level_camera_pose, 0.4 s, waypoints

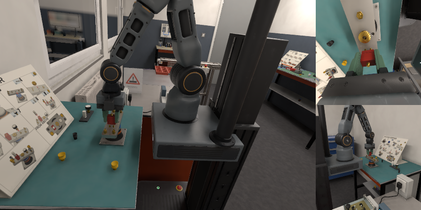R -146 354 570, 0 100 0, 100 0 3, 31. Base. Camera 480, 4 44 90, 99 -10 0
R463588393500600500600500503031 B500500500

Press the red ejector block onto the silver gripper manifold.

R464590393499600500600501503000
